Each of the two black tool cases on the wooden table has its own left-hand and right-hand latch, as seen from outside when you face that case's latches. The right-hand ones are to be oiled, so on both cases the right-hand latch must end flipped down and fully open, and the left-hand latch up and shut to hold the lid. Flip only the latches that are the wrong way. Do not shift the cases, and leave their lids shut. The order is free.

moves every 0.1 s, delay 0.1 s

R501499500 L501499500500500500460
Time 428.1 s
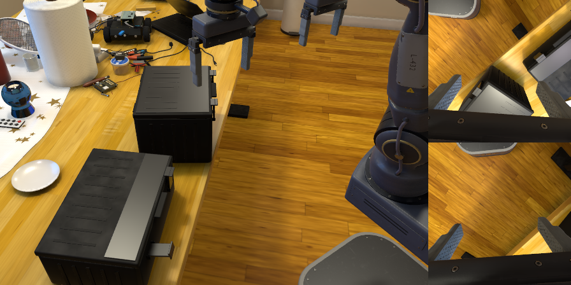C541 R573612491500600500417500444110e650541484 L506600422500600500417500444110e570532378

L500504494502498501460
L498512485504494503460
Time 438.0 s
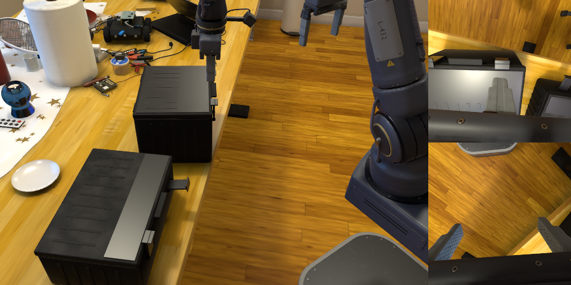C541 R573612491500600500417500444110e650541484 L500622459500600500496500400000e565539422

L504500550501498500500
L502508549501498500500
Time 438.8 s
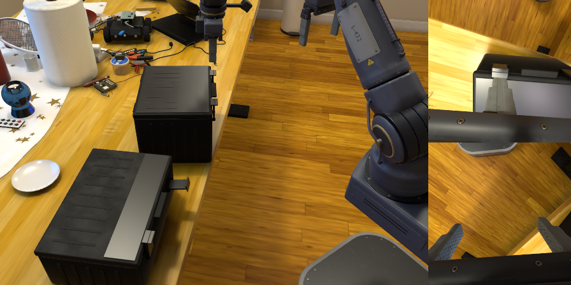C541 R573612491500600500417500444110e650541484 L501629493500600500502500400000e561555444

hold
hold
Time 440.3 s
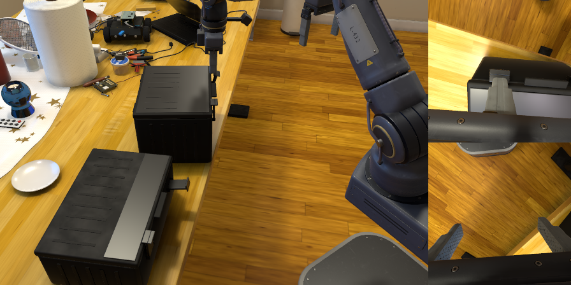C541 R573612491500600500417500444110e650541484 L503638492499600500502500400000e561556445

L520506500
L517508500
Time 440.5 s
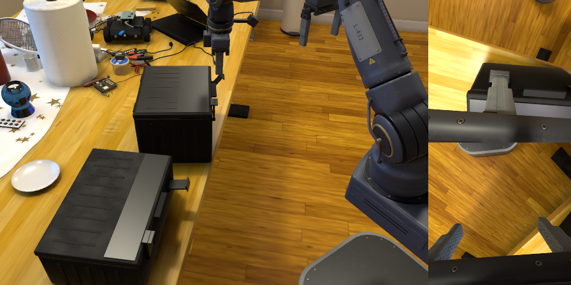C541 R573612491500600500417500444110e650541484 L507639492499600500502500400000e563554445

L515509499
L511510499
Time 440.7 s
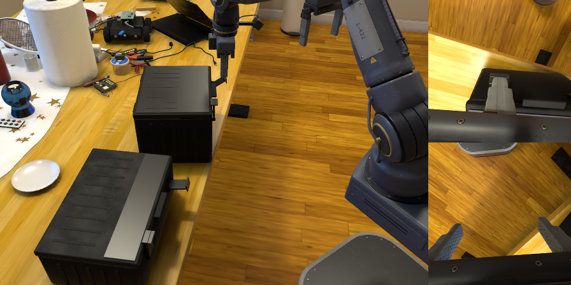C541 R573612491500600500417500444110e650541484 L510641492499600500502500400000e565553445

L507510500
L504509500e502505506
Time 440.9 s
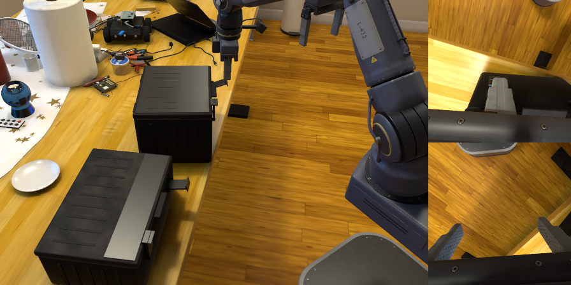C541 R573612491500600500417500444110e650541484 L512644492500600500502500400000e567552445

L502506500
L502498500
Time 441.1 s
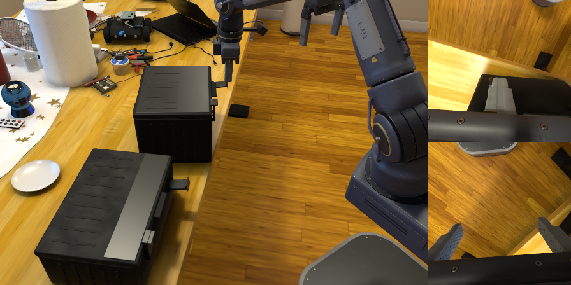C541 R573612491500600500417500444110e650541484 L513645492499600500502500400000e567553446

L503491500
L504478499
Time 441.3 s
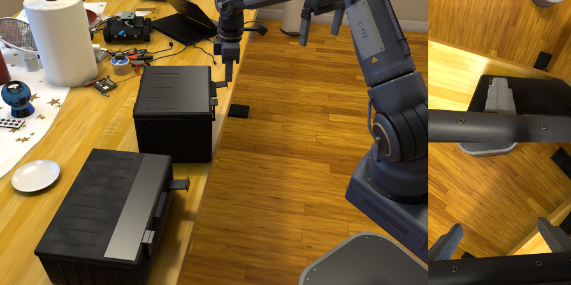C541 R573612492500600500417500444110e650541484 L513644492500600500502500400000e568553446

L506467499500500500540
L508456499500500500540
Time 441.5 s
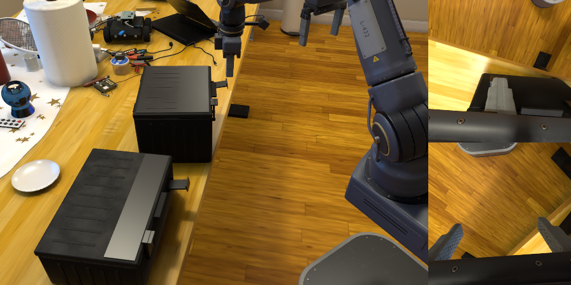C541 R573612492500600500417500444110e650541484 L514639492500600500502500400000e568551444

L510450500500500500540
L509456500500500500540
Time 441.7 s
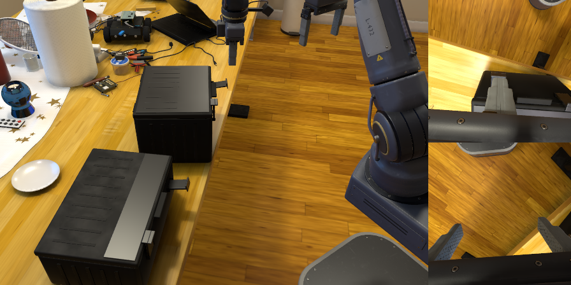C541 R573612491500600500417500444110e650541484 L516628492500600500502500400006e570548441

L507467500500500500540
L503483500499500500540
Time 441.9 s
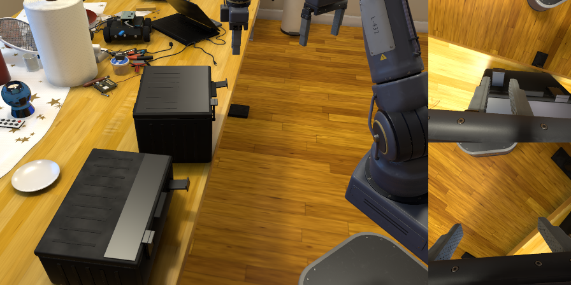C541 R573612491500600500417500444110e650541484 L517620492500600501502501400034e572545438

L501494499500500500540
L501499499500500500540
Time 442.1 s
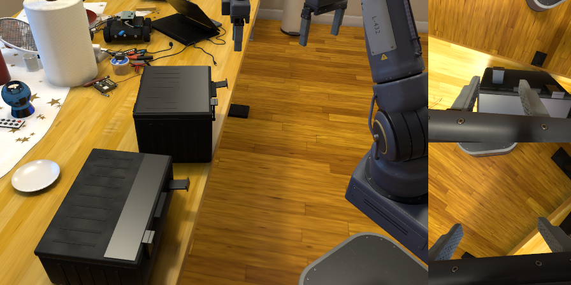C541 R573612491500600500417500444110e650541484 L518617492500600500502500400063e573544438

L501499499500500500539
hold
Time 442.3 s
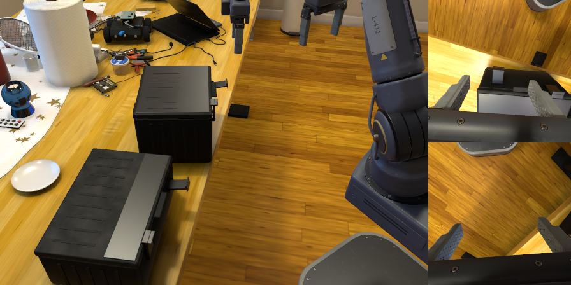C541 R573612491500600500417500444110e650541484 L518617492500600500502500400092e573544437

hold
hold
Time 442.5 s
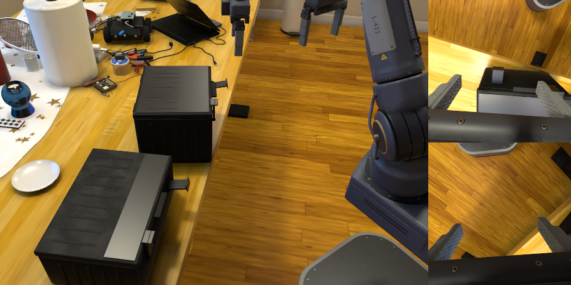C541 R573612491500600500417500444110e650541484 L518617492500600500502500400109e573544438

hold
hold
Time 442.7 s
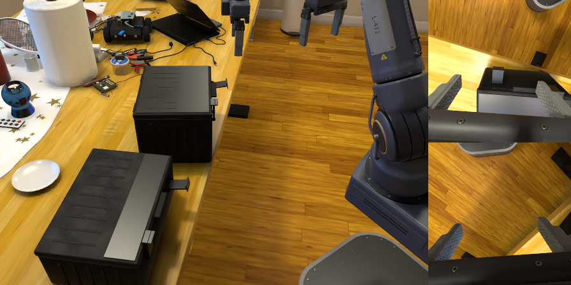C541 R573612491500600500417500444110e650541484 L518617492500600500502500400109e573544438

hold
hold
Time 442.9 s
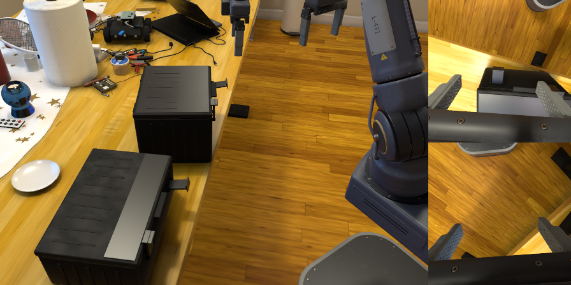C541 R573612491500600500417500444110e650541484 L518617492500600500502500400109e573544438

hold
hold
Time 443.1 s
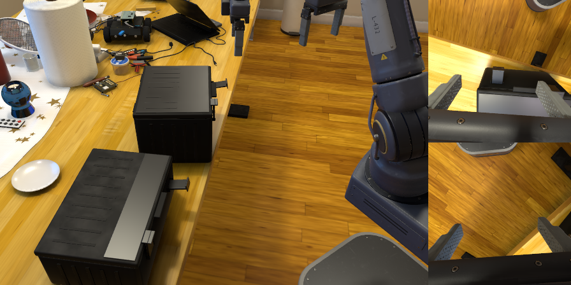C541 R573612491500600500417500444110e650541484 L518617492500600500502500400109e573544438

hold
hold
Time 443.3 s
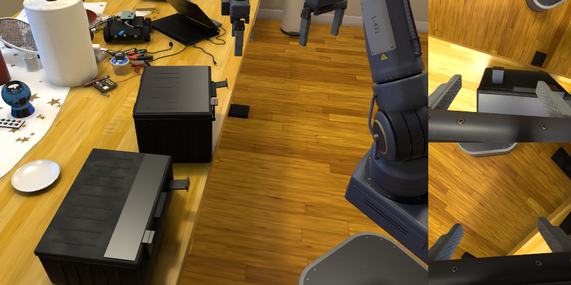C541 R573612491500600500417500444110e650541484 L518617492500600500502500400109e573544438

done
